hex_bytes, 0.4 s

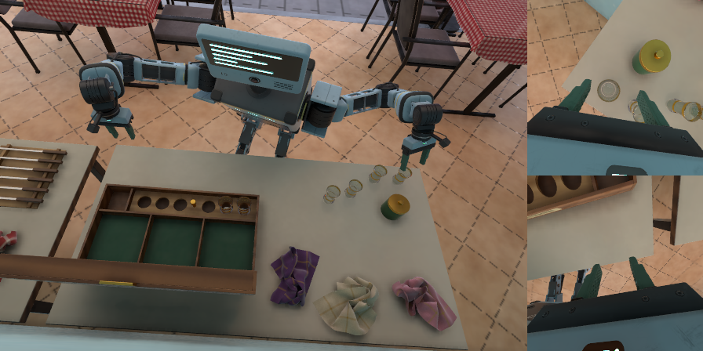R -454 819 625, 0 100 0, -100 0 5, 50. L 635 870 575, 14 91 -40, -94 0 -35, 82. Base. Camera 1022, 5 86 50, 100 -6 0

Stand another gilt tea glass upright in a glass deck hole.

8008008008008008008C27A67B68A78088007D9404800800800
